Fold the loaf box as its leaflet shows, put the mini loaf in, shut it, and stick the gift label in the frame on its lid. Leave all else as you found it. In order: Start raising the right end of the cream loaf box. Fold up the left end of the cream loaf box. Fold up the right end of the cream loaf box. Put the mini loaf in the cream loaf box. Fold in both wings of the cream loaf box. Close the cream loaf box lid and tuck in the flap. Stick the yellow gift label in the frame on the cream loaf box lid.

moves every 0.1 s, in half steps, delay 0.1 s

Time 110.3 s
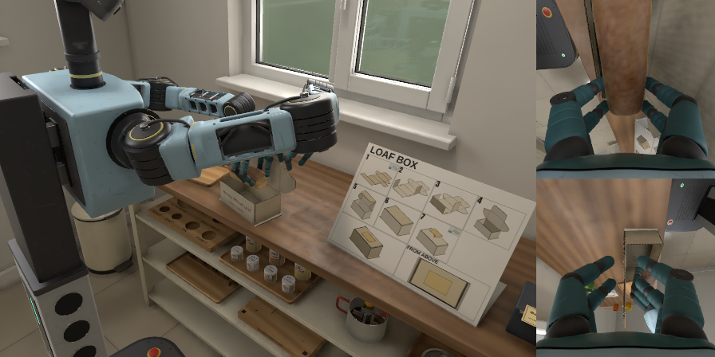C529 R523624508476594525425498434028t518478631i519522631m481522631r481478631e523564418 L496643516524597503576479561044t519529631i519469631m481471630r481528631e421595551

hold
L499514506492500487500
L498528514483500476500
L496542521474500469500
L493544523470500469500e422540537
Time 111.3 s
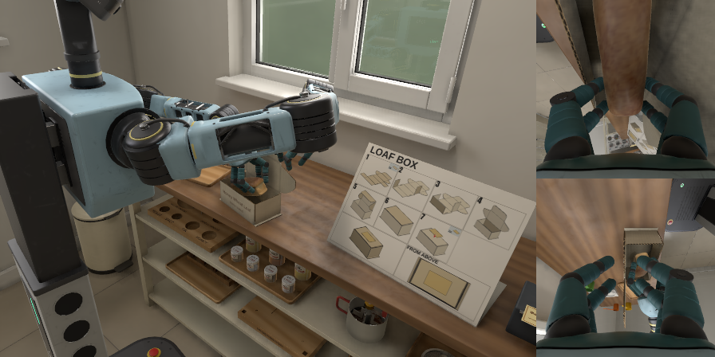C529 R523624508476594525425498434028t518478631i519522631m481522631r481478631e523564418 L495655520546587482571476566044t519529631i519469631m481471630r481527630e403605558

hold
hold
hold
hold
Lt500499500i500502500m500501500r500499500
Lt500501500i500499500m500499500r500501500
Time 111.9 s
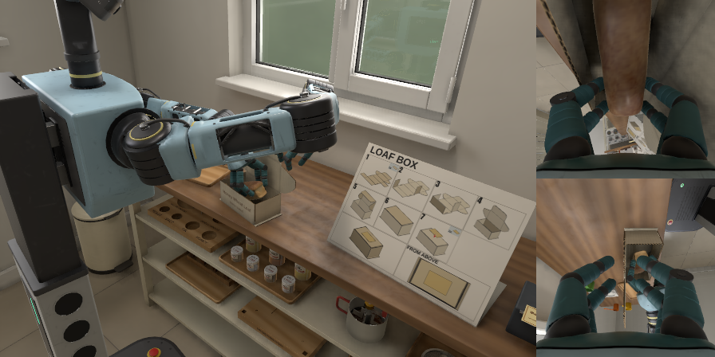C529 R523624508476594525425498434028t518478631i519522631m481522631r481478631e523564418 L495656520548586480570476567044t519529631i519469631m481471630r481527630e402606558

Lt500502500i500498500m500498500r500502500
Lt500503500i500497500m500497500r500503500
hold
hold
Li500498500
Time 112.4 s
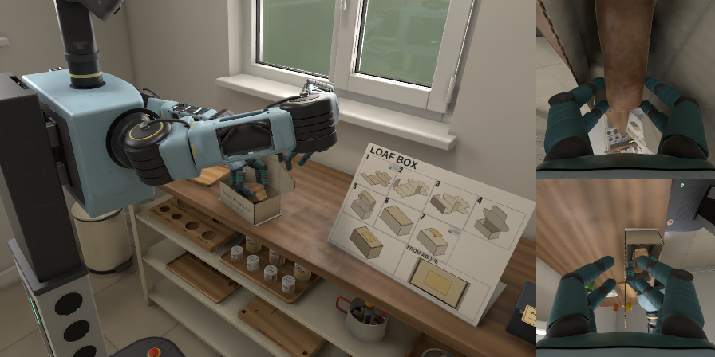C529 R523624508476594525425498434028t518478631i519522631m481522631r481478631e523564418 L495656520548586481571476567049t519532631i519467631m481468630r481530630e402606558

hold
hold
Li500498500
Li500497500
hold
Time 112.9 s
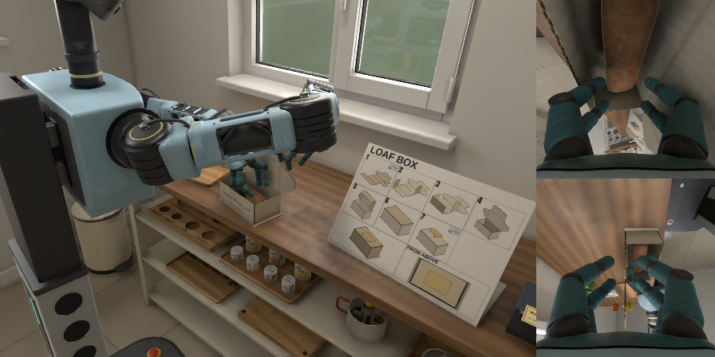C529 R523624508476594525425498434028t518478631i519522631m481522631r481478631e523564418 L495656520548586481571476567049t519532631i519467631m481468630r481530630e402606558

hold
R496500498 L488482503t500501500
R496500496 L479464507i500497500
L465438508i500498500
L453424512i500502500m500499500r500502500
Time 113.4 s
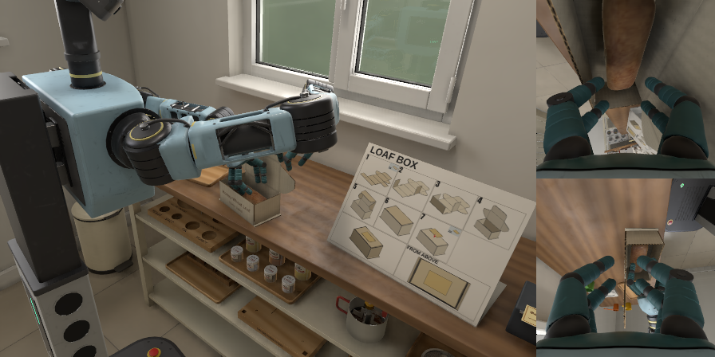C529 R523624508476594525425498434028t518478631i519522631m481522631r481478631e524564418 L492651521548586481570476567053t519533631i519464631m481468630r481530630e400604560

L439424529498500504500m500499501r500503501
L430432553497502508500t500496500i500505500m500503501r500498501
L424442571493506513500i500505500
L423448582492508517500t500491500i500510500m500509500r500495500
L429446583492508517500t500495500i500505500m500505500r500495500
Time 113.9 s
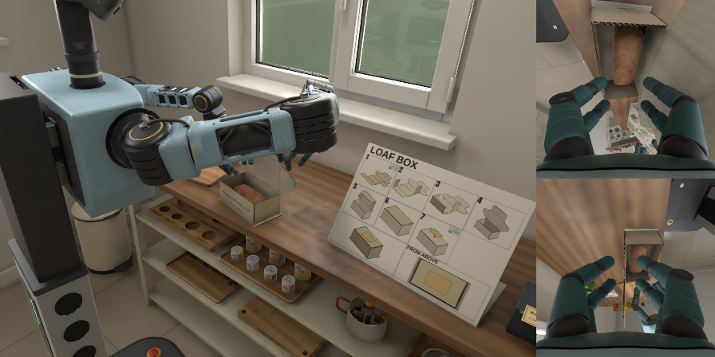C529 R523624508476594525425498434028t518478631i519522631m481522631r481478631e524564418 L480639531543587478573481566042t519529631i519470631m481471631r481529631e388598566

L440440586492508519500t500496500i500505500m500505500r500495500
L471442592492508519500t500497500i500505500m500504500r500495500
L502444600492508519500t500499500i500502500m500503500r500498500
L528454603492508517500t500496499i500507498m500507498r500494498
L540460598492508517500t500499500i500502500m500502500r500498500
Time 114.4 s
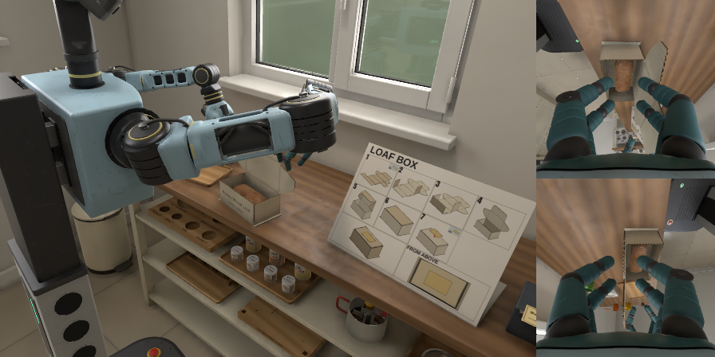C529 R523624508476594525425498434028t518478631i519522631m481522631r481478631e524564418 L476628551530591471578494562029t519523630i519478630m481479630r481522630e386592568

L532474569t500496500i500506499m500506499r500494499
L519484538t499500500i500501500m500501500r500499500
Lt500501501i500499501m500498501r500501501
Lr500503501
hold
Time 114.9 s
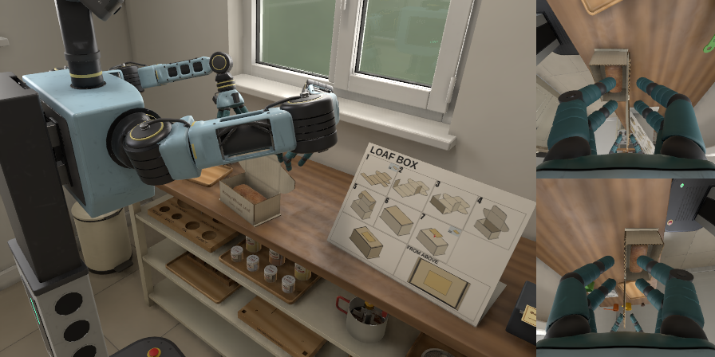C529 R522624508476594525425498434028t518478631i519522631m481522631r481478631e524564418 L479625558526591468579499561028t519523631i519479631m481479631r481522631e393589567

hold
Li500499500m500499500
hold
hold
hold
L500500498
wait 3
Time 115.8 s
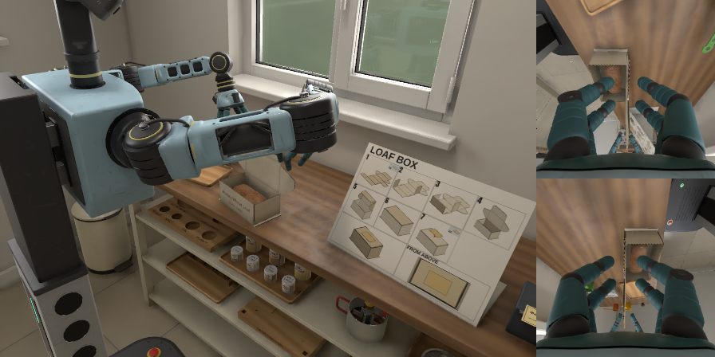C529 R523624508476594525425498434028t518478631i519522631m481522631r481478631e524564418 L479626558526591468579499561029t519523632i519477631m481478631r481522631e393589567

L498498498
hold
R496518500t500503499i500495499m500496499r500506498 L500518498t500496499i500505499m500505499r500495499
R495556505t500513496i500480493m500481493r500521492 L502556496t500486495i500519493m500520493r500481493e502516498
R495582507t500504500i500495500m500496500r500505500 L505584493t500494500i500505500m500505500r500495500
R495588505500502500500t500502501i500498501m500498501r500501501e502532520 L505588495t500497501i500502501m500503501r500498501
R496566502t500500502i500503503m500502503r500496503 L504568496m500495503
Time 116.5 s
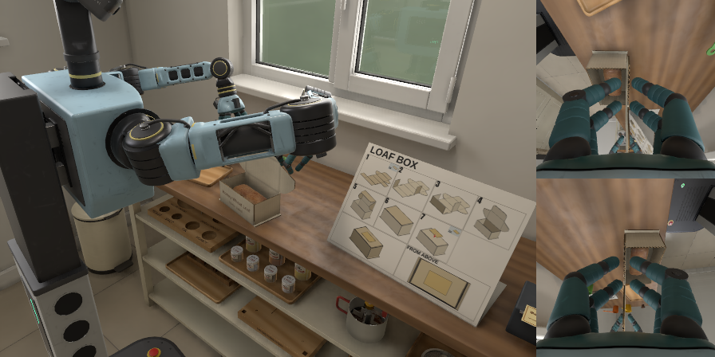C529 R522632509476594525425498434011t518485629i519512629m481513628r481489628e524568420 L480634557526591468579499561011t519514630i519488629m481488629r481512629e393593566

R496538498t500507498i500490497m500490497r500510497 Lt500492497i500512496m500513496r500488496
Rt500502501i500499501m500499501r500500501 L498516496t500498500i500501501m500501501r500499501
Rt500508497i500487495m500488495r500512495 Lt500492497i500511496m500512495r500489496
Rt500501501i500500502m500500502r500499502 Lt500487494i500518491m500518490r500482491
Rt500506498i500491497m500492497r500509497 Lt500477487i500532478m500532477r500468478
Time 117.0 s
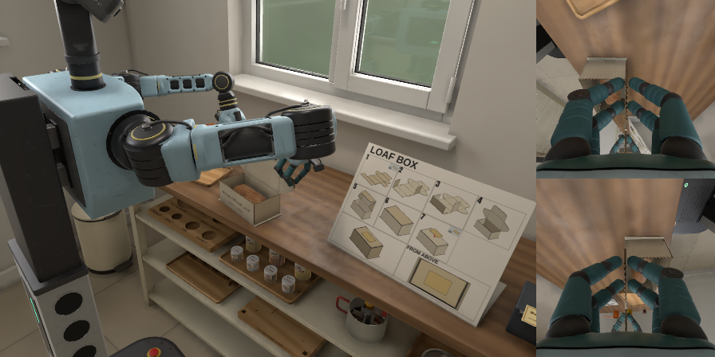C529 R522639509476594526424498435001t518490629i519507629m481508629r481492629e524569421 L480641557526591468579499561000t519508629i519493628m481493628r481508629e393595566

Rt500514493i500479488m500479488r500523488 Lt500478486i500532476m500533475r500467475
Rt500523486i500467475m500467476r500534475 Lt500479487i500531477m500532476r500468476
Rt500523484i500466471m500465472r500535471 Lt500478486i500532474m500534473r500466473
Rt500523485i500466471m500465472r500535471 Lt500477486i500533474
Rr500535471 Li500533473m500534472
hold
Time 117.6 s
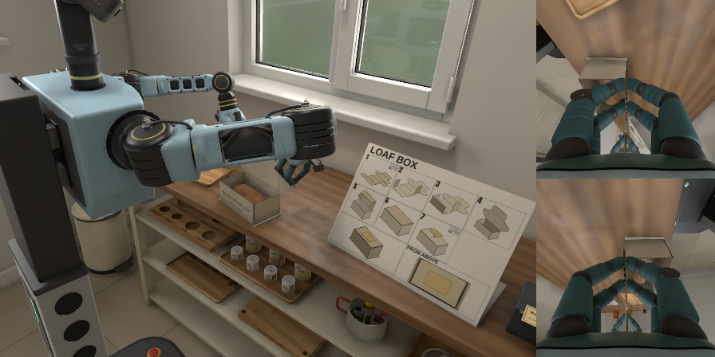C529 R522639509476594526424498435000t518493628i519505628m481506628r481494629e524569421 L481641557526591468579498561000t519507628i519494628m481494628r481507628e393595566

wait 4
R500498498
hold
hold
R495498495500516500500 L493500495500486500500
R491500491500532500500 L491500491500468500500
R487500489500546498500 L486500487500456500500
R482500488500552498500 L486498486500448500500
R481500490500554500500t500522486m500465470r500535470 L486498486500448502500
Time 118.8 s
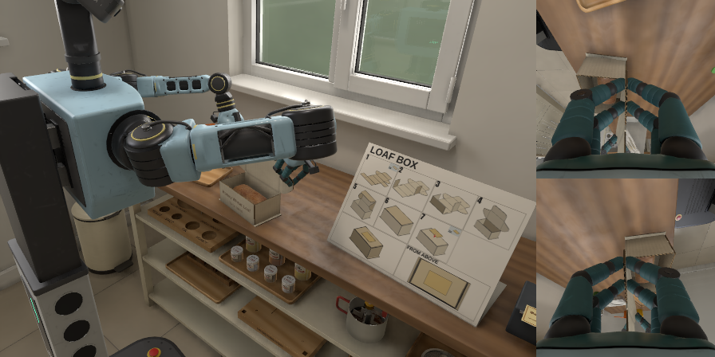C529 R521639508482594530413499451000t518493628i519505628m481506628r481494629e524567418 L479641555532591474566498575000t519507628i519495628m481494628r481507628e389595566

R479500490500554500500e497476490 L488498485500446502500
R479500492500554500500e496474496 L490498483500446500500
R479500492500554500500e496472500 L490498481500446500500
R477500493500554500500e495474505 L492498481500446500500
R477500495500554500500 L494498481500446500500
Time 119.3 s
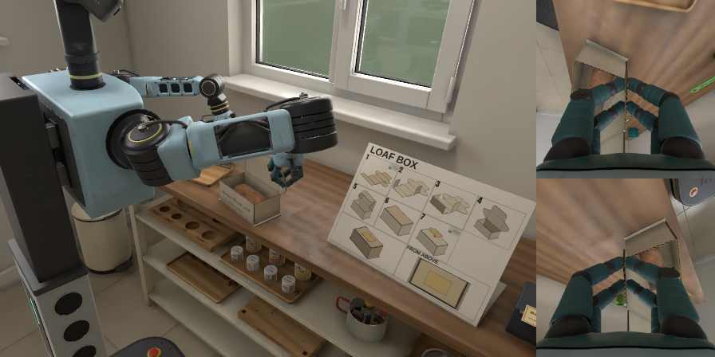C529 R517639507495594535401499488000t518493628i519505628m481506628r481494629e523563416 L478641552539591488532498595000t519507628i519495628m481494628r481506628e385595567

R477500497500554500500 L495498478500446500500
R478500499500554500500e498490516 L497498478500446500500
R478500501500554502500e500500518 L497498478498446500500
R478500505500554502500e499502524 L499498478498446500500
R477500507500554502500 L501498478498446500500
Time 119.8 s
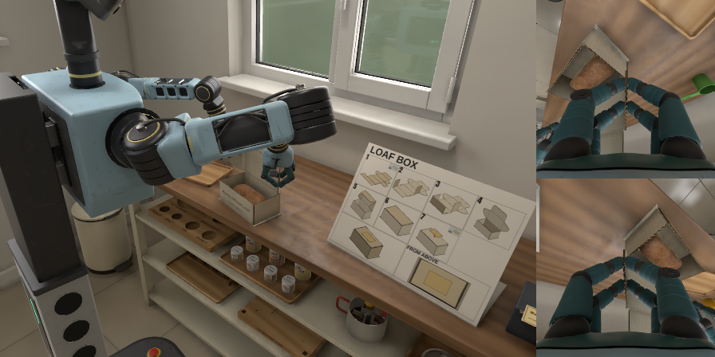C529 R514639507507594534403499524000t518493628i519505628m481506628r481494629e523560418 L478641548540592502497499600000t519507628i519495628m481494628r481507628e386595567

R477500509500554500500 L504498479500446500500
R477502509500554500500 L506498479500446500500
R479502511500554500500 L506498479500446500500
R479502511500554500500 L506498479500446498500
R481502512500554500500 L508498479500446498500
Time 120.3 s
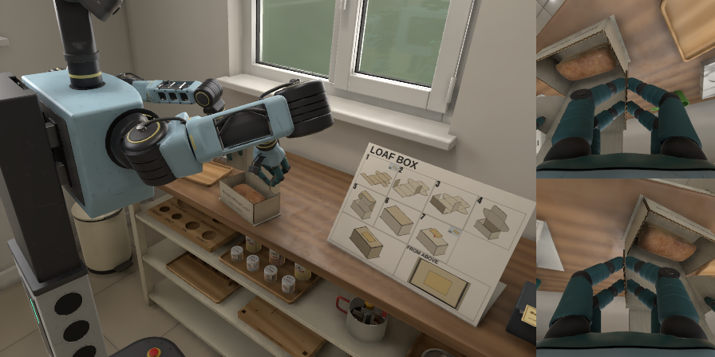C529 R511639509518594530416499554000t518493628i519505628m481506628r481494629e521559426 L479640544537592515465499594000t519507628i519495628m481494628r481507628e392597565

R482502514500554500500 L508498481500446500500
R482502514502552500500 L510496483500448500500
R485500512502538500500t501521487i500467473m500465471 L507496487500462500500
hold
hold
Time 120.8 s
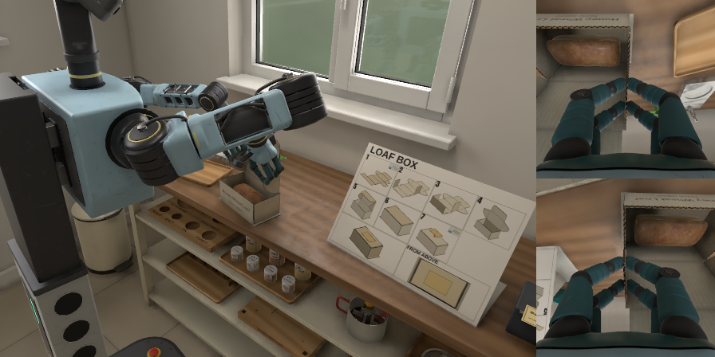C529 R508639511527593524436499577000t519493628i519505628m481506628r481494629e519559433 L481640541531591526438499579000t519507628i519495628m481494628r481507628e398599563

hold
Lt499478486r500466472
hold
R498502498500500500500e497496506
R494502501502508498500 L498500496502500498500
R490504501505516493500 L497502492505498493500
R486510498512516484500 L490508487512498484500
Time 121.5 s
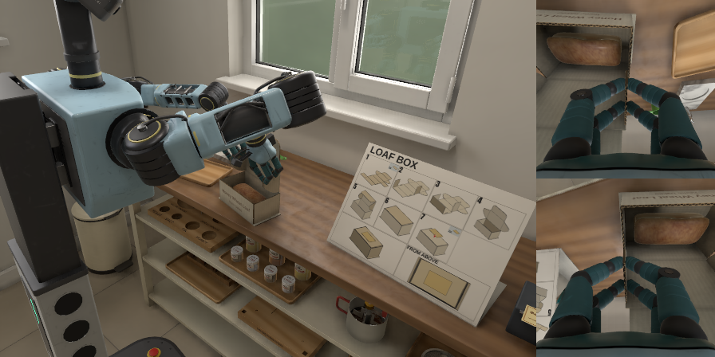C529 R508639511528593524438498579000t519493628i519505628m481506628r481494629e519558435 L481640541531591527438499578000t518507628i519495628m481494628r481507628e398599563

R481518492519510476500r500536469 L484514482521498475500
R478524484527504469500 L479520478526500467500
R476528483530500464500 L477526477530500462500
R476530481532498462500 L477528478532502460500e464524500
R478532482534498460500e487530548 L479530478532502460500e470526498
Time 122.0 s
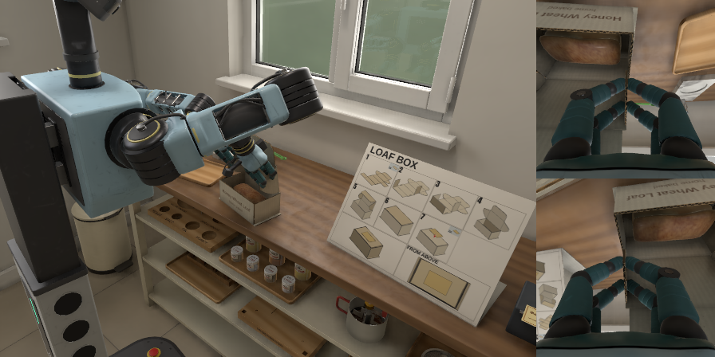C529 R504642509545582534443497582000t519493628i519505628m481506628r481494629e517559439 L478644539546579540436498577000t518507628i519495628m481494628r481507628e392603563

R480534484534498460500 L481532478534502460500
R482534486534500460500e486562556 L483532478532502460500
R482536488534500462500e490580550 L484532480532502462500
R484534488530500466500e489582544 L486530482528502464500
R487524491523498475500 L490520485521502473500
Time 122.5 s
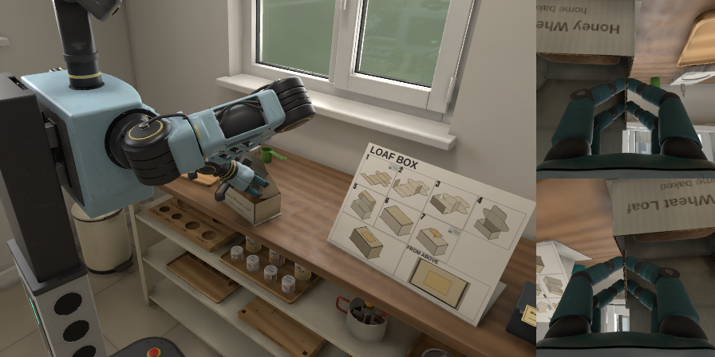C529 R501648506565556551441494581000t519493628i519505628m481506628r481494629e515570448 L475650536565552556436498577000t518507628i519495628m481495628r481507628e388609561

hold
L497504492
R496504498
hold
hold
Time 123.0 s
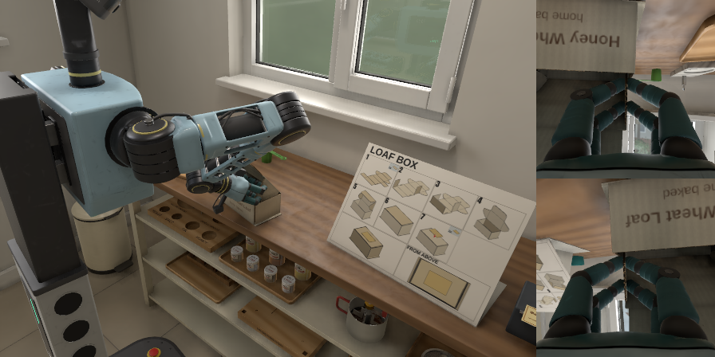C529 R500650505568549555440493580000t519493628i519505628m481506628r481494629e514574450 L475652535569544558436499577000t518507628i519495628m481495628r481507628e387610560

Lt500483491i500527481m500527481r500472480
Rt500521488r500536468 Lt500494497i500510495m500510495r500489495
Lt500501500i500499500m500499500r500501500
Lt500503500i500497500m500497500r500503500
Lt500505500i500495500m500495500r500504500
Lt500509501i500490501m500489501r500507500
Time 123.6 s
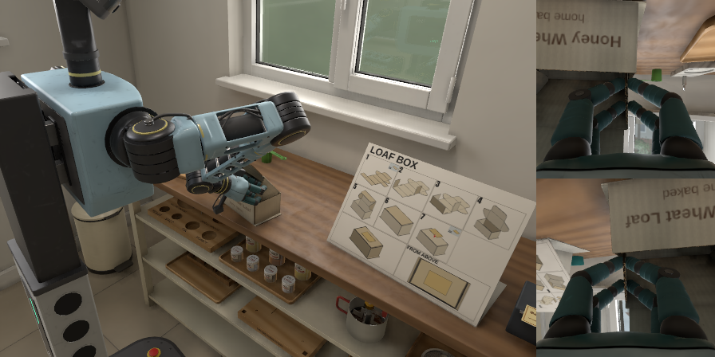C529 R500650505568549555440493580000t519493628i519505628m481506628r481494629e514574451 L475652535569544558436499577003t518511628i519491628m481492628r481512629e387610560

Lt500510502i500490502m500490502r500509501
Lt500510502m500492502r500509501
Lt500505502m500495502r500504502
Lt500500501i500498501r500501501
Li500498501
hold
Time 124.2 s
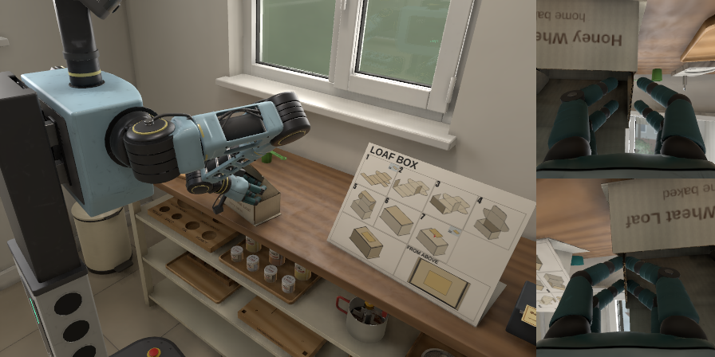C529 R500650505568549555440493580000t519493628i519505628m481506628r481494629e514574451 L475652535569544557437498577023t518520631i519481631m481481631r481520631e387610560

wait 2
L485492490
L471482479
L454472467
Rt500520488m500465470r500536467 L444466466498500502500m500499500
L449470492489502507500
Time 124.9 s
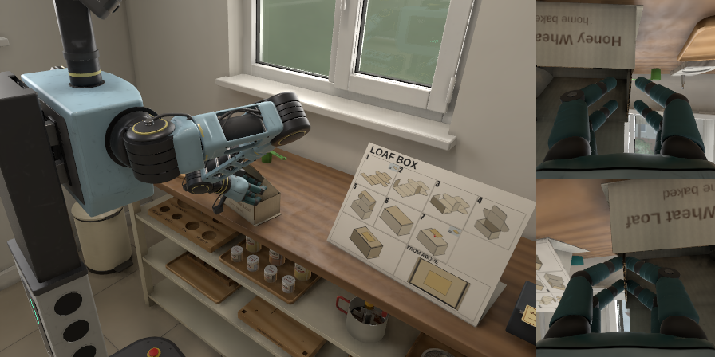C529 R500650505568549555440493580000t519493628i519505628m481506628r481494629e514575451 L470649532569544557437498577023t518520631i519481631m481481631r481520631e385610560

L461476525476506515500t500501500i500499500r500501500
L472484554466508520500m500499500
L478484567460510523500m500499500
L478482569458512523500i500499500
L478476569456512523500t500501500i500499500m500499500r500501500
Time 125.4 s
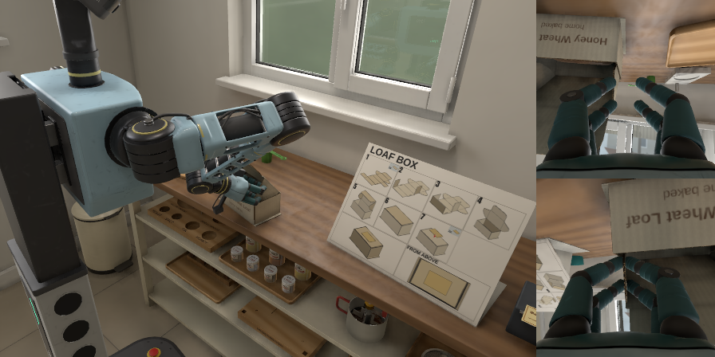C529 R500650505568549555440493580000t518492628i519505628m481506628r481494628e514574451 L463646538565561545440505580025t518521631i519480631m481480631r481521631e370599566

L479466565456512523500
L483456558456510523500i500499500m500499500r500501500
L491442539456510521500
L500432518456512521500t500501500i500499500m500499500r500501500
L507428495456512521500
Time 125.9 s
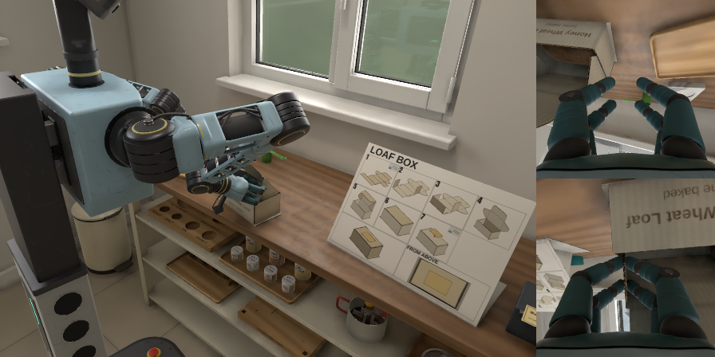C529 R500650505568549555440493580000t518492628i519505628m481506628r481494628e514575451 L459637549556581518444521580027t518522631i519478631m481478631r481522631e359587567

L514432478456514523500i500499500m500499500r500501500
L520438465457514525500
L525446457457514525500t500501500i500499500m500499500r500501500
L530456450460512523500
L534464446464510520500i500499500m500499500r500501500
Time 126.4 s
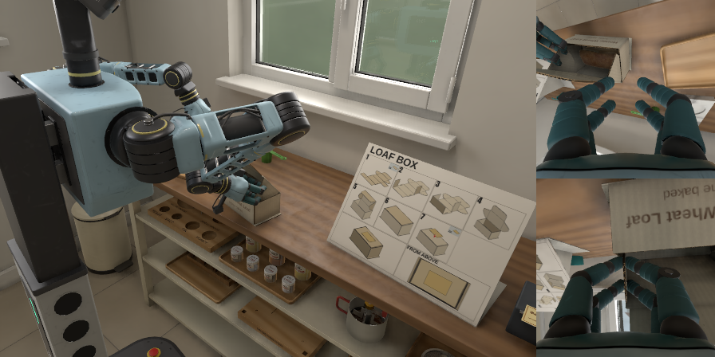C529 R500650505568549555440493580000t518492628i519505628m481506628r481494628e514575451 L463625543543590489446535577030t518523631i519477631m481477631r481523631e368584569

L535470441476508515500e571494506
L537474439t500501500i500499500m500499500r500501500
L537476437
L539476439i500499500m500499500r500501500
L541480439i500499500
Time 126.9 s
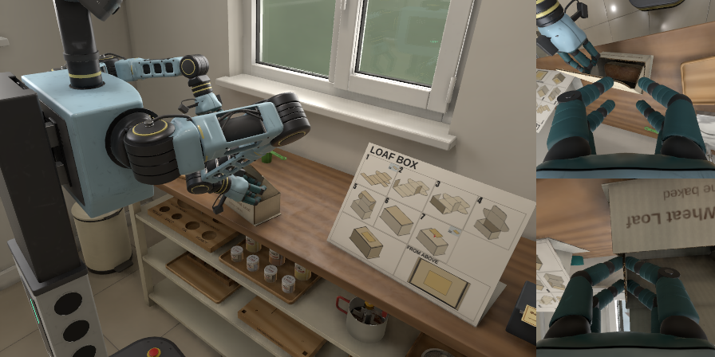C529 R500650505568549555440493580000t518492628i519505628m481506628r481494628e514575451 L470620532536591478446540574032t518524631i519476631m481476631r481524631e381583569

L543482439498500498500t500501500i500499500m500499500r500501500
L545486438
L545488438i500499500m500499500r500501500
L543498439m500499500
L537506441
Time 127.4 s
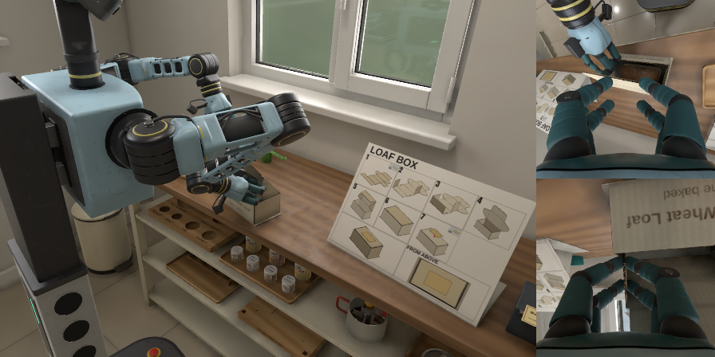C529 R500650505568549555440493580000t518492628i519505628m481506628r481494628e514575451 L479617521536590477446540574034t518525631i519475631m481475631r481525631e394583567

L518516452
L500520464e512502497
L489516477
Rt500520489i500467474r500537466
hold
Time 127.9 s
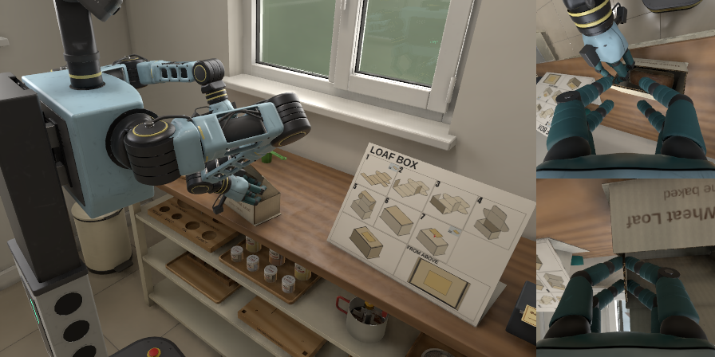C529 R500650505568549555440493580000t518492628i519505628m481506628r481494628e514575450 L481620514537590477446541574034t518525631i519475631m481475631r481525631e398583566

hold
L498500498
hold
Rt500515492i500474482m500471479r500530476
Rt500505498i500490495m500489494r500512494
Rt500499500i500501500m500501500r500499500
Rt500497500i500503500m500503500r500497500
Rt500496500i500505500m500505500r500495500
Rt500491501i500511501m500509501r500490501
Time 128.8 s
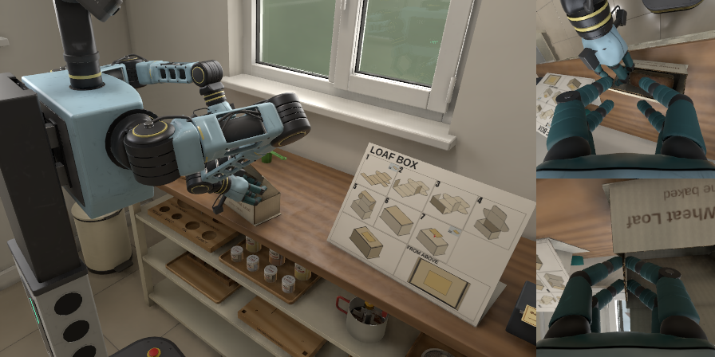C529 R500650505568549555440493580002t518489629i519507629m481509629r481491629e514575450 L480621514537590477447541574034t518525631i519475631m481475631r481525631e397583567

Rt500490502i500511502m500510502r500490502
Rt500490502i500509502
Rt500496501 Lr500501500
Rt500501500m500502501
hold
